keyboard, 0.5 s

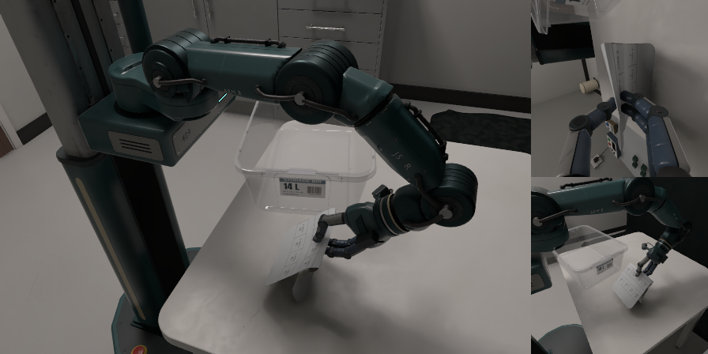R 64 516 455, -69 67 28, 62 74 -25, 0, tips 0 -8 122, 10 7 123, -10 7 123. Camera 1366, -4 63 78, 100 7 0

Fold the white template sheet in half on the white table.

> d55 f36 s22 k6 l16 x1
